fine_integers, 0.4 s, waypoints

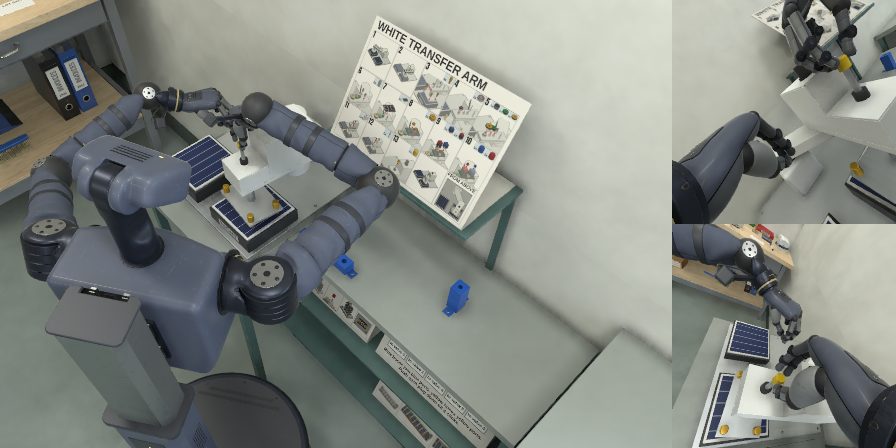R 526 -4 1055, -1 13 -99, 84 54 6, 18, tips 14 31 124, 24 64 125, 6 64 125, -10 43 56, -22 41 51. L 653 82 987, 20 -48 -86, -31 80 -52, 0, tips 11 -40 124, 23 -48 125, 6 -51 125, -10 -41 61, -22 -40 55. Base. Camera -496 -497 2101, 61 15 -78, 22 -98 -2
52554,-415,105481,-14636,-26982,-1642,1788,1378,3073,12421,2394,6350,12535,581,6372,12513,-1010,4301,5588,-2179,4148,5126,65304,8180,98708,-5512,28749,-8018,0,1133,-4002,12409,2318,-4845,12465,631,-5098,12537,-967,-4074,6090,-2151,-4032,5530,0,0,0

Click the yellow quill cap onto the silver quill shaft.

52695,-282,106752,-14993,-27599,83,929,1475,3534,12422,2390,5956,12534,582,6024,12514,-1010,4001,6588,-2082,3935,5949,65295,8275,98707,-5512,28745,-8030,0,1065,-4291,12303,2325,-4859,12492,605,-4932,12419,-975,-4040,6148,-2128,-4031,5524,-1,0,0
